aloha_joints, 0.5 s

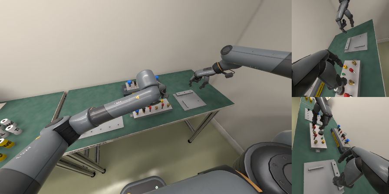R joints 84 102 -93 92 140 -54 -58, 541 -457 139, 2 3 -100, 67 74 4, 29, tips 17 15 123, 26 77 125, 6 44 75, -13 40 67. L joints 62 16 -60 104 39 -76 43, 499 -191 123, 3 -4 -100, -69 72 -4, 20, tips 16 -21 124, 26 -72 125, 6 -43 72, -13 -40 64. Torso joints 609. Base. Head -14 45. Camera 129 -21 536, 69 -17 -71, -24 -97 0
[1.082, 0.286, -1.052, 1.812, 0.678, -1.328, 0.755, 0.21, 0.016, -0.021, 0.124, 0.026, -0.072, 0.125, 0.006, -0.043, 0.072, -0.013, -0.040, 0.064, 1.464, 1.786, -1.621, 1.600, 2.440, -0.946, -1.011, 0.30, 0.017, 0.015, 0.123, 0.026, 0.077, 0.125, 0.006, 0.044, 0.075, -0.013, 0.040, 0.067, 0.609, 0.000, 0.000, 0.000, -0.239, 0.784]

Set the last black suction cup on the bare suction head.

[0.880, 0.656, -0.879, 2.116, 0.976, -1.244, 0.342, 0.22, 0.016, -0.020, 0.124, 0.026, -0.073, 0.125, 0.006, -0.043, 0.075, -0.013, -0.041, 0.067, 1.464, 1.787, -1.621, 1.602, 2.439, -0.945, -1.010, 0.30, 0.017, 0.015, 0.123, 0.027, 0.077, 0.125, 0.006, 0.044, 0.074, -0.013, 0.040, 0.067, 0.609, 0.000, 0.000, 0.000, -0.238, 0.784]
